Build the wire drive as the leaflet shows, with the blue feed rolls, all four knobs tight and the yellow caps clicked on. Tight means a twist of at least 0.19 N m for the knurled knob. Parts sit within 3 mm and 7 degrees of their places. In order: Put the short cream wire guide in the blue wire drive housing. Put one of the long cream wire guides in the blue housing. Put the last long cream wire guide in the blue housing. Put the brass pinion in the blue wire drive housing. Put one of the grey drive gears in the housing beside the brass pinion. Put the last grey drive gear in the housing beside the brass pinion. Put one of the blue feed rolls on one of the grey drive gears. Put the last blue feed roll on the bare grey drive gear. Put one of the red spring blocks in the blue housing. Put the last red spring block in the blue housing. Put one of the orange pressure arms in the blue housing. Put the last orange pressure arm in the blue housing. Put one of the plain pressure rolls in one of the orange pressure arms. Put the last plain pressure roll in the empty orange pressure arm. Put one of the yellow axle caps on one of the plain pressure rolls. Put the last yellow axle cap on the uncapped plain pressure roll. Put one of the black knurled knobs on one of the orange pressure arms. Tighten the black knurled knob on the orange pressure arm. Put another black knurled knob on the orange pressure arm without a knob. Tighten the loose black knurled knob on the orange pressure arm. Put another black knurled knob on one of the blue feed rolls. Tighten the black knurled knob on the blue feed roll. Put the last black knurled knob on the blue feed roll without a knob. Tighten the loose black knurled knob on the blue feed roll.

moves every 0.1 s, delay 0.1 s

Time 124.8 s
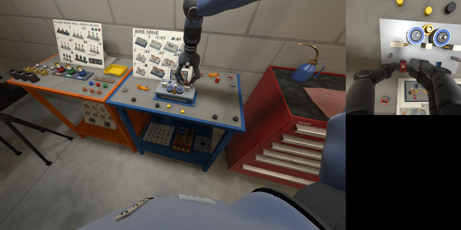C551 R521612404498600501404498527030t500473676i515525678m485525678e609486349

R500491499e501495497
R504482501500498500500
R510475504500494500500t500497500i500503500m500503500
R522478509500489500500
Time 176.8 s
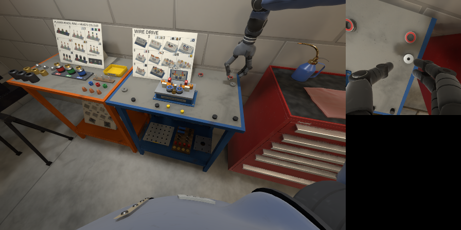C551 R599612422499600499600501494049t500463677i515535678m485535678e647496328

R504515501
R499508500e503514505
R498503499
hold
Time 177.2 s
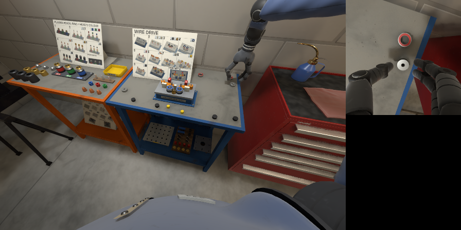C551 R602620424500600499600500495050t500463677i515535678m485535678e648501330

R499499499
hold
R499499499
R498503499
R498508499
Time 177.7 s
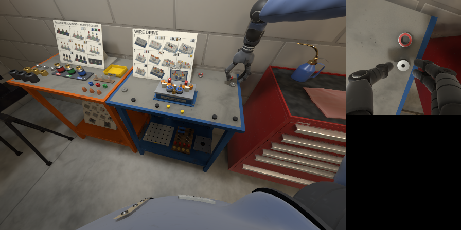C551 R602621424500600500600500495050t500463677i515535678m485535678e649502330

R498513498
R499514498
R499510498
R499505498e502512503
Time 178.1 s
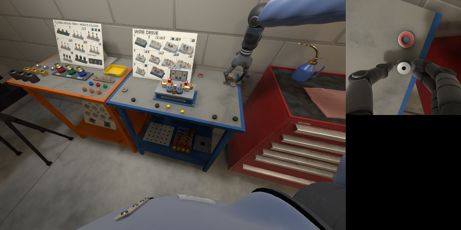C551 R602626424500600500600500495050t500463677i515535678m485535678e649505331

R499501498e504514502
Re503514503
R499499500
hold
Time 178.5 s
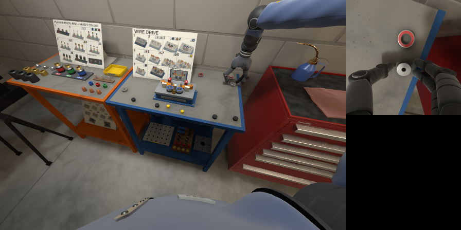C551 R602628424500600500600500495050t500463677i515535678m485535678e651508331

hold
Rt500505500i500495500m500495500
hold
Rt500505500
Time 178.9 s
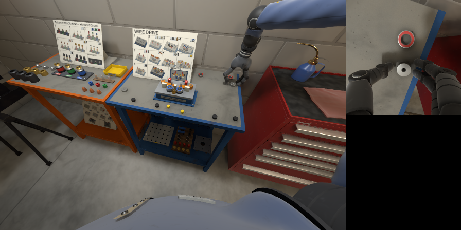C551 R602628424500600500600500495048t500464677i515535678m485535678e651509331

Rt500505500i500495500m500495500
Rt500505500i500496500m500496500
Rt500505500i500496500m500495500
Rt500505500i500496500m500501500
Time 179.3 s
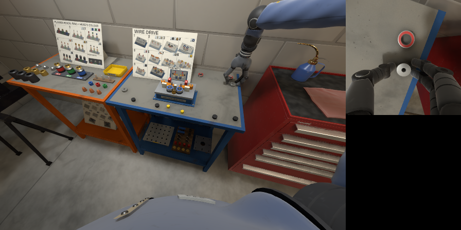C551 R602628424500600500600500495038t500469677i515529678m485530678e651509331

Rt500502500i500496500
Rt500500499i500496500
Rt500499500i500496500
Ri500496500
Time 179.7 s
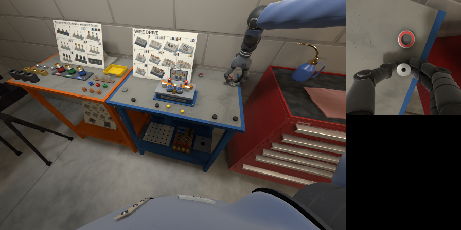C551 R602628424500600500600500495032t500472677i515523678m485530678e651509331

Ri500496500
Ri500496500
Ri500496500
Ri500496500
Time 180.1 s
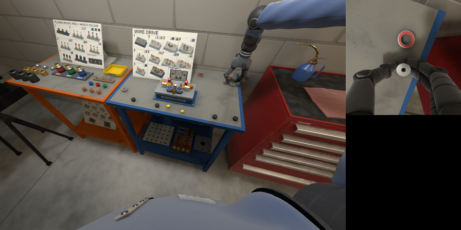C551 R602628424500600500600500495030t500472677i515519678m485530678e651509331

Ri500496500
Rt500503499i500499499m500499500
Rt500509497i500495498m500494499
Rt500514495i500492496m500490497
Rt500514495i500490496m500489497
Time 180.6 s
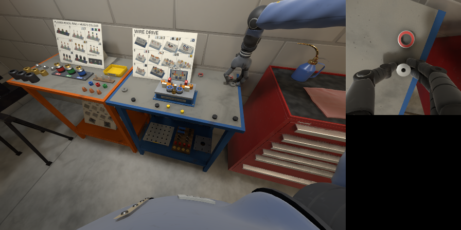C551 R602628424500600500600500495027t500473676i515517677m485529678e651509331

Rm500489497
Rt500512496i500491497m500489497
R499497498
R498494498
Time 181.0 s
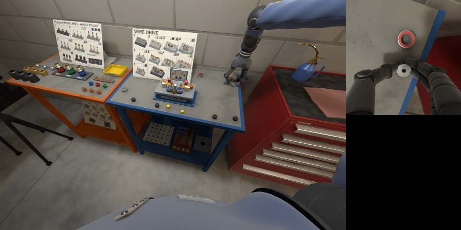C551 R602628424500600500600500495024t500475675i515515677m485528677e650509331

R498489499
R499484499
R500478498
R500473498
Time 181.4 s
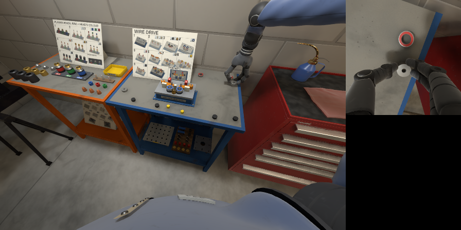C551 R601625423500600500600500495024t500475675i515515677m485528677e651507331

R500474499
R499481499
R499489499
R499495499
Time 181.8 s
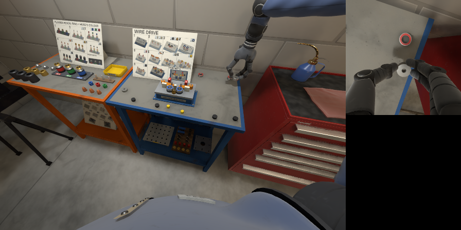C551 R602615423500600500600500495024t500475675i515515677m485528677e651504329

hold
hold
R492494498
R482488497
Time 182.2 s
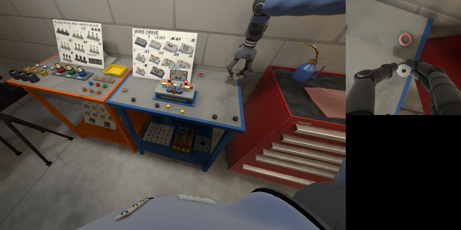C551 R601615423500600500600500495024t500475675i515515677m485528677e651503329

R468478493
R457471490500499499500
R447469488
R440473487e474481513
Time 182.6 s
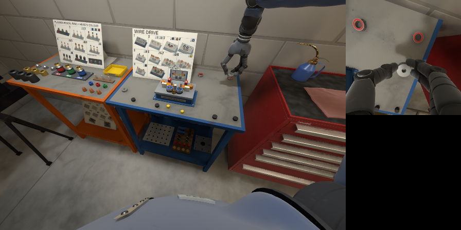C551 R587606421501600500600499495023t500475675i515515677m485528677e647499330

R437483486500500500500e467472512
R436491486e466478514
R436496486e468490518
R438499488e469497520
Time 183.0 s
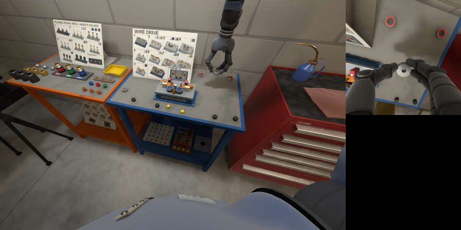C551 R564600416501600501600499496023t500475675i515515677m485528677e634489336

R438500490500499501500e467498521
R438500490e464498521
R437500489501499500500
R437500487
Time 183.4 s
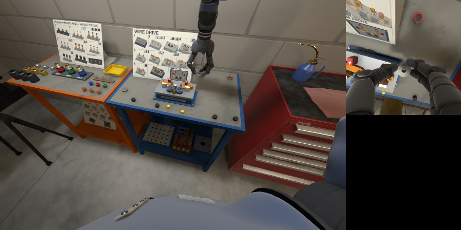C551 R535601411501600501600499496023t500475675i515515677m485528677e619486344

R438498485
R441496484
R450497486i500493498m500488497e466499512
R459498489e471499510
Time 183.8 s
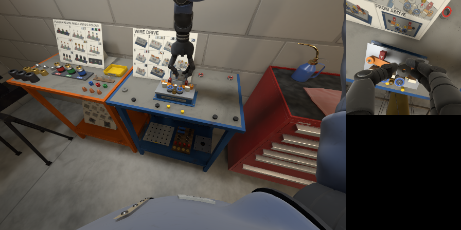C551 R510601406502600501600498497023t500475675i515515677m485528677e602486352

R472501492
R482504494500499500500
R492506497
R496506498
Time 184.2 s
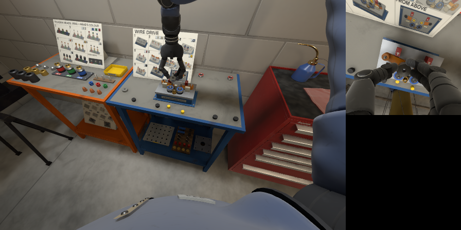C551 R500602403502600501600498498023t500475675i515515677m485528678e593485355

R499504498500500501500
hold
hold
hold
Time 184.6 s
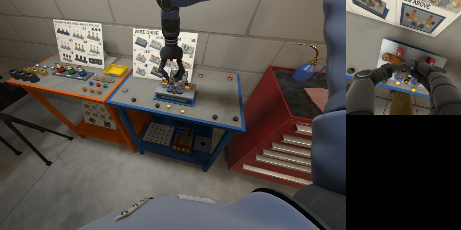C551 R499604403501600501600499498023t500475675i515515677m485528678e593487356

R498499499500500499500
R498500500
R498501500
R499501499
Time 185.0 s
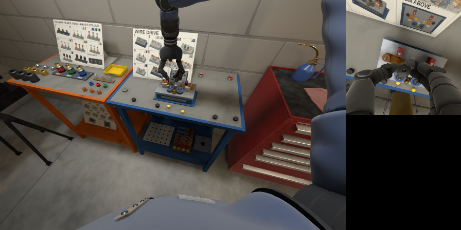C551 R499605403502600501600498498023t500475675i515515677m485528678e592487356

R500501498
R500502499
R499502499
R498502499
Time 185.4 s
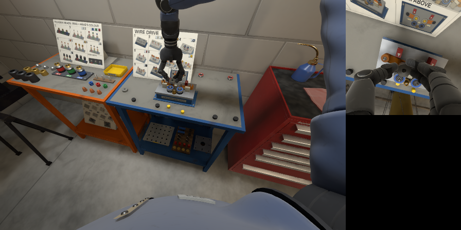C551 R499606403502600501600498498023t500475675i515515677m485528678e592488356

R498502498
R499503498
R500504499
R500505499
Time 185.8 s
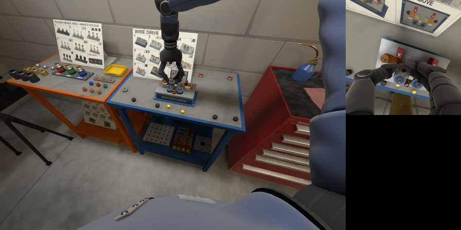C551 R499608403502600501600498498023t500475675i515515677m485528678e592489357

R499505499t500511497m500487496
R499504498
R499502498
hold
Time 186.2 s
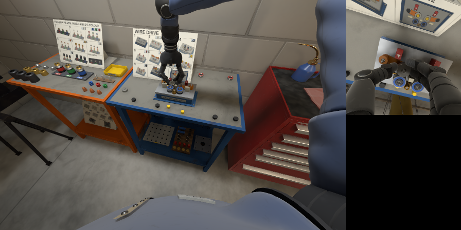C551 R499610403502600501600498498023t500475676i515514677m485528677e592490358

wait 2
Rt500506498i500497499m500494498
Rt500501500i500499500m500499500
Rt500498500i500502500m500502500
Rt500497500i500503500m500503500
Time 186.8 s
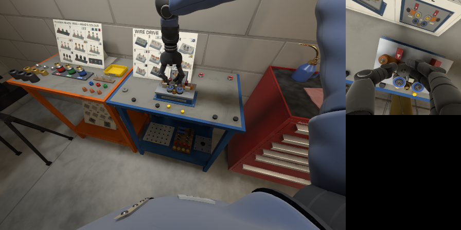C551 R499611403502600501600498498025t500474676i515515677m485528678e592490358

Rt500497500i500504500m500504500
Rt500495500i500510500m500505500
Rt500497500i500512500m500502500
Ri500510500m500499500
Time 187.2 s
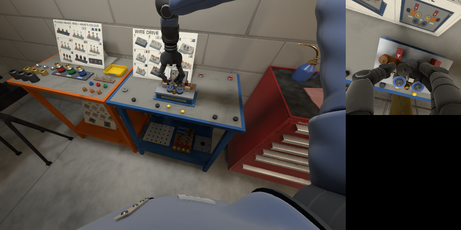C551 R499610403502600501600498498035t500469676i515522677m485533678e592490358

Rm500497500
Ri500503500
hold
hold
R498494499
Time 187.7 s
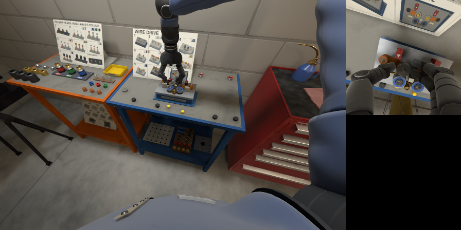C551 R499610403502600501600498498039t500468676i515530677m485531678e592490358

R498487499
R496479500500502499500
R493475500500504499500
R480481502500511500500e480488498
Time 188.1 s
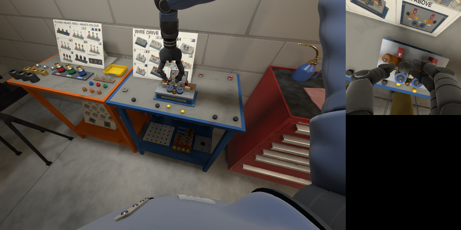C551 R498605403502600501600498496039t500468676i515530677m485530678e591488357

R466491503500519500500t500495500i500505500m500505500e465487501
R450496504500528500500e452497508
R439496504500535501500e448509513
R435498504500538501500t500498500e442506509
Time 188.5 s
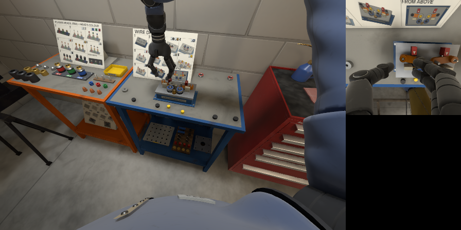C551 R486601405502600500596498471046t500465676i515533678m485534678e577483357

R436499504501539501500e440505506
R434498503501539501500e442512506
R434501502501538501500e439511503
R434505503501538501500e438514501
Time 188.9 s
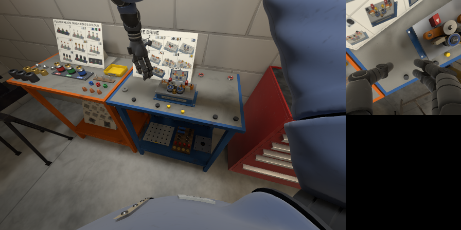C551 R455600407501600499559498419049t500463676i515535678m485535678e553486360

R435510502501538501500e438516499
R441523502501535501500e443525500
R450533502502530501500e452533503
R464537502502521501500
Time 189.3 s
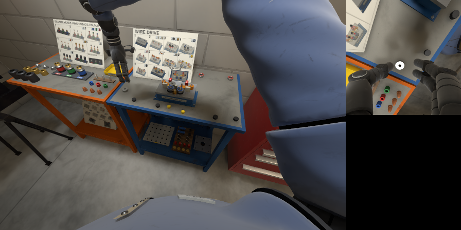C551 R430608408501600499510499401049t500463676i515535678m485535678e527492360

R478532502501513501500
R491522501501506501500
R498513500
R501505499
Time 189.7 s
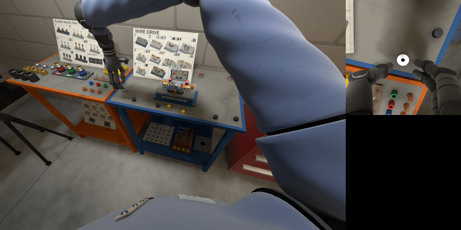C551 R421620409500600499493499400049t500463676i515535678m485535678e517504361

hold
hold
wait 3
R501499499
hold
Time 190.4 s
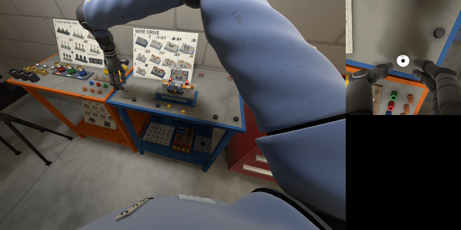C551 R421621409500600500493500400049t500463676i515535678m485535678e517505362

hold
hold
R499504500
R499509500
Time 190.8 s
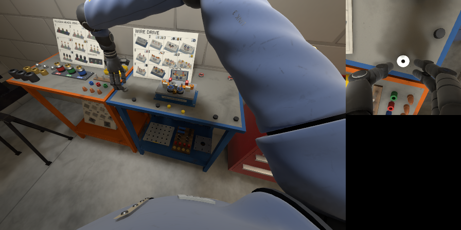C551 R421621409499600500493500400049t500463676i515535678m485535678e517505362

R499514500
R499514500
R499510499
R500505499
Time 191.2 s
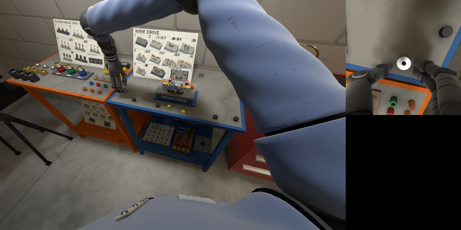C551 R421627410500600500493500400049t500463676i515535678m485535678e516509363

R500502499
hold
hold
Rt500504500i500497500m500497500
Rt500505500i500496500m500496500
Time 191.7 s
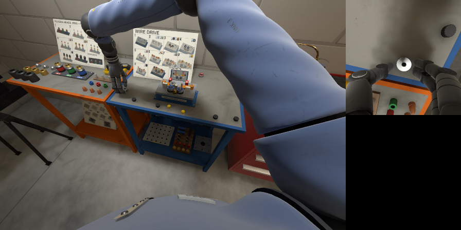C551 R421628410500600500493500400049t500463676i515535678m485535678e516510363

hold
Rt500505500i500496500m500496500
Rt500504500i500496500m500496500
Rt500504500m500496500
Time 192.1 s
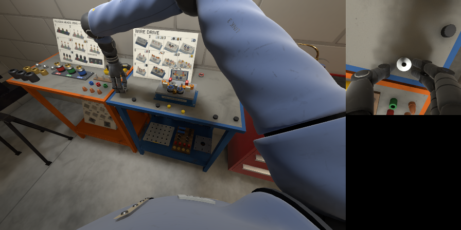C551 R421628410500600500493500400040t500469676i515531677m485531678e516510363

Rt500504500i500496500m500496500
Rt500504500m500496500
Rt500499500i500501500m500496500
Rt500499500m500496500
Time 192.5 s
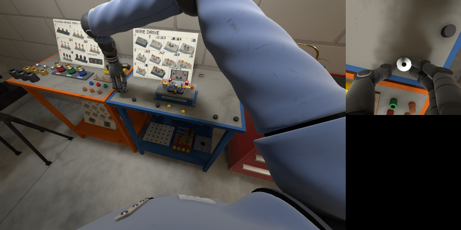C551 R421628410500600500493500400032t500473677i515528678m485527678e516510363

Rm500496500
Rm500496500
Rm500496500
Rm500496500
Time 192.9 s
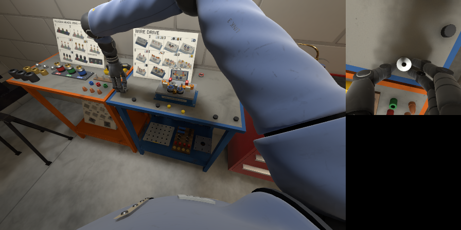C551 R421628410500600500493500400031t500472677i515530678m485521678e516510363

Rm500496500
Rm500496500
Rm500496500
Rt500502499i500499500m500499500
Rt500506499i500497500m500498499
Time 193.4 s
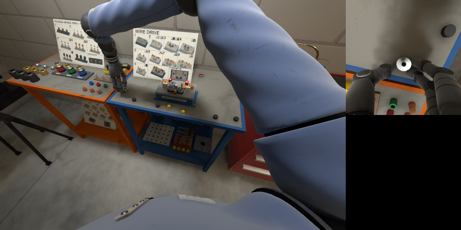C551 R421628410500600500493500400029t500471677i515530678m485517678e516510363

Rt500507498i500496499m500497498
Ri500496499
Rt500507498i500494498m500495498
Rt500508497i500493498m500494498
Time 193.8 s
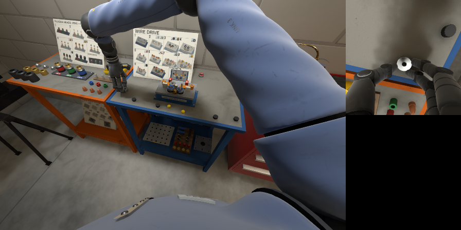C551 R421628410500600500493500400025t500474676i515528678m485516677e516510363

Rt500509497i500492498
Rm500494498
Ri500492498
Rt500509497i500491498m500493498
R500496499t500510497
R500493499
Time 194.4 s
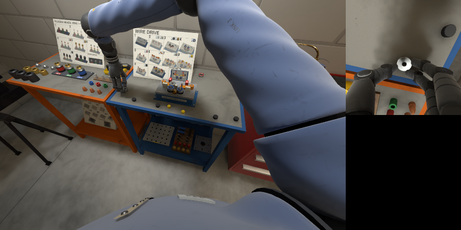C551 R421628410500600500493500400024t500475676i515528677m485516677e516510363

R500487499
R501481499i500490498
R501477499t500511497
R500476499t500512496i500489497m500492497
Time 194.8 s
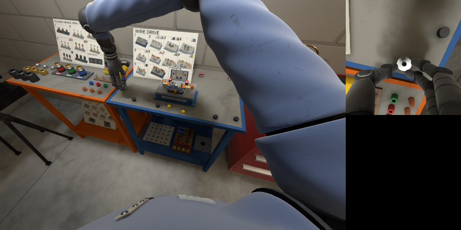C551 R421624410499600500493500400024t500475676i515528678m485515677e517507363

R499479499
R499485499t500513496i500488496m500491497
R499492499
hold
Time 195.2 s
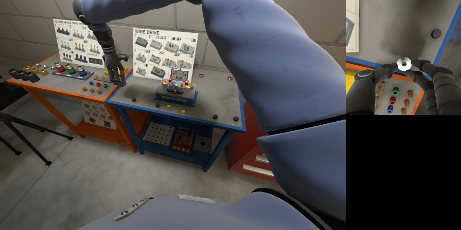C551 R421615410499600500493500400024t500475676i515528678m485515677e517503361

hold
hold
R506493498500505500500e503497500
R515486496500511500500
R531476495500519500500e529479500
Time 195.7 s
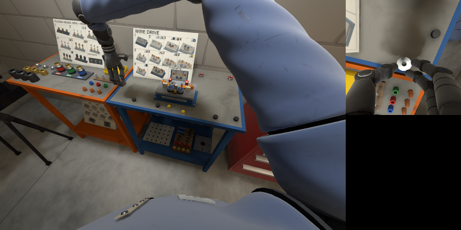C551 R422615410500600500491500400024t500475676i515528678m485515677e518502361

R545469495499527500500e543474500
R557469494499534500500e554472499
R563477492499537500500e561480501
R565487490498539500500e563488501
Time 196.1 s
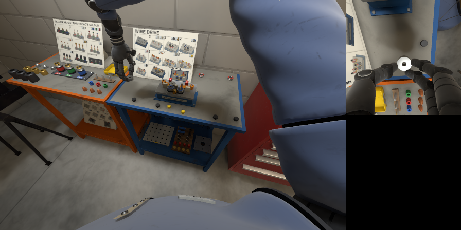C551 R436605408499600500461500408023t500475676i515528678m485515677e536491361

R564496489498539500500e562491499
R564499491498539500500e562498499
R565498493498539500500e565506500
R566500493498539500500e567511498
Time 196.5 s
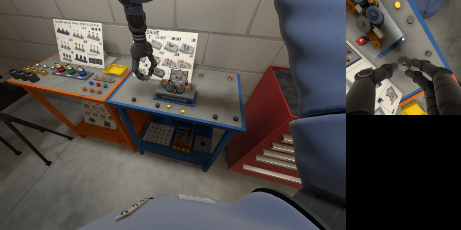C551 R466601404498600500414498449023t500475676i515528678m485515677e564486360

R567502493499539500500e561500489
R565502492499539500500e558498485
R561499491499538500500e558504485
R553499491499534500500e552511488
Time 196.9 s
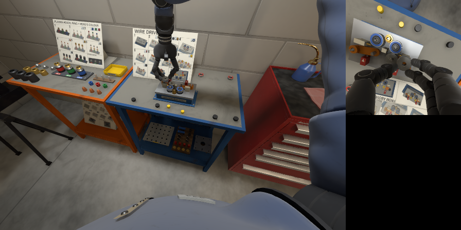C551 R494602401497600500400497504023t500475676i515528678m485515677e592486355

R543500493499529500500e542512490
R529501495499520500500e528509493
R517502497500512499500
R507504498500506499500
